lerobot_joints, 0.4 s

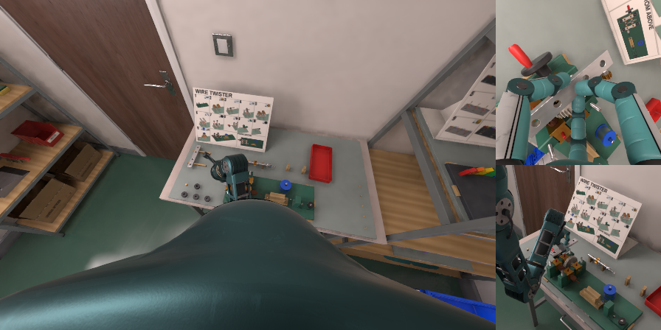R joints -13 3 126 29 -105 83, 454 108 155, 54 -7 -84, 30 -91 27, 13, tips 0 -20 152, 3 2 145, -17 10 152. Torso joints 739. Base. Camera 96 4 817, 50 3 -87, 7 -100 0
{"j1.pos": -12.5, "j2.pos": 2.7, "j3.pos": 125.6, "j4.pos": 29.1, "j5.pos": -104.7, "j6.pos": 83.4, "grip.pos": 9, "thumb_x.pos": 0.0, "thumb_y.pos": -20.3, "thumb_z.pos": 151.9, "index_x.pos": 3.4, "index_y.pos": 2.0, "index_z.pos": 145.0, "middle_x.pos": -17.3, "middle_y.pos": 10.0, "middle_z.pos": 151.9, "t1.pos": 738.6, "forward.pos": 0.0, "left.pos": 0.0, "turn_left.pos": 0.0}

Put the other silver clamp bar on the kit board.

{"j1.pos": -18.7, "j2.pos": 8.6, "j3.pos": 117.7, "j4.pos": 26.3, "j5.pos": -100.5, "j6.pos": 86.8, "grip.pos": 0, "thumb_x.pos": 0.0, "thumb_y.pos": -8.3, "thumb_z.pos": 145.9, "index_x.pos": 4.4, "index_y.pos": 2.5, "index_z.pos": 145.5, "middle_x.pos": -2.8, "middle_y.pos": 1.0, "middle_z.pos": 144.4, "t1.pos": 738.6, "forward.pos": -0.1, "left.pos": -0.1, "turn_left.pos": 0.0}
